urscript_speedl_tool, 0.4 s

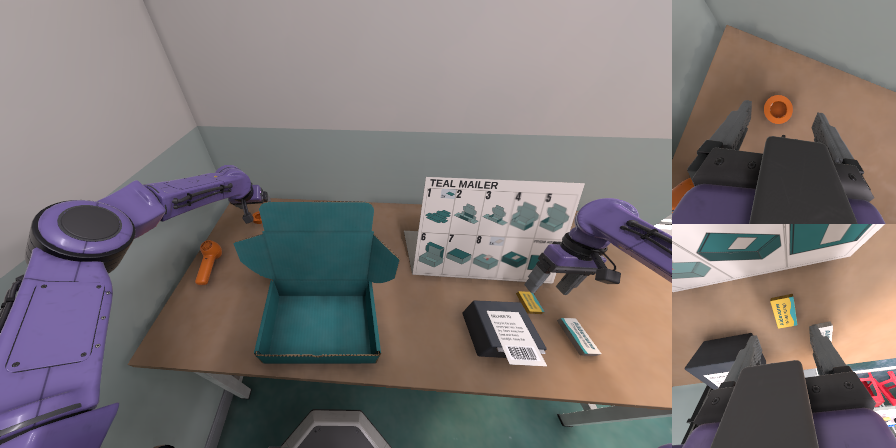R 546 522 296, -2 98 -17, 100 1 -6, 70. L -294 521 629, -6 83 56, 99 0 11, 88. Base. Head 1 45. Camera 613, 0 70 71, 100 0 0

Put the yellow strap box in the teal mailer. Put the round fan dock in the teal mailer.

speedl(in_tool([0.018, 0.009, 0.117, 0.00, 0.00, -0.02]), a=5) # right
rq_move(65) # right
speedl(in_tool([-0.038, -0.012, 0.111, 0.00, 0.00, 0.00]), a=5) # left
rq_move(15) # left
set_base([0.000, 0.000, 0.000])
set_head([0.00, 0.00])
